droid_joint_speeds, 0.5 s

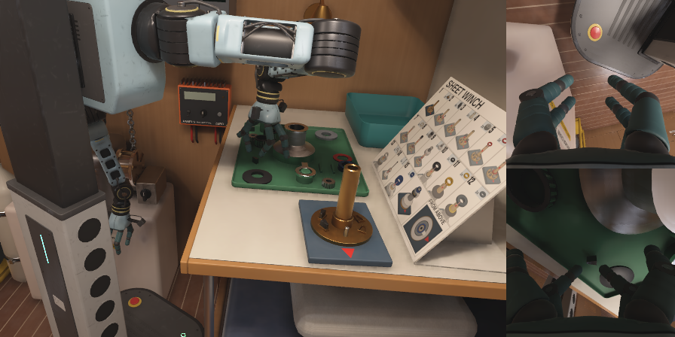R joints 95 71 -116 126 -94 76 -29, 335 -258 920, -14 1 -99, -10 -100 0, 112, tips 19 -92 115, 19 78 124, -19 21 131, -19 -21 131. L joints 16 4 -112 16 -95 25 -127, 159 202 463, -20 2 -98, -90 -40 18, 46, tips 19 31 131, 19 -31 131, -19 -31 131, -19 31 131. Torso joints 754. Base. Camera -471 -746 1358, 75 47 -47, 55 -83 5

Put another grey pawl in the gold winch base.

[-0.08, -0.03, -0.03, -0.04, -0.07, -0.09, 0.02, 0.00, 0.000, 0.000, 0.000, 0.000, 0.009, -0.007, 0.000, 0.000, 0.000, 0.000, 0.000, 0.000, 0.00, 0.00, 0.00, 0.00, 0.00, 0.00, 0.00, 0.58, 0.000, 0.000, 0.000, 0.000, 0.000, 0.000, 0.000, 0.000, 0.000, 0.000, 0.000, 0.000, 0.000, 0.000, 0.000, 0.000]
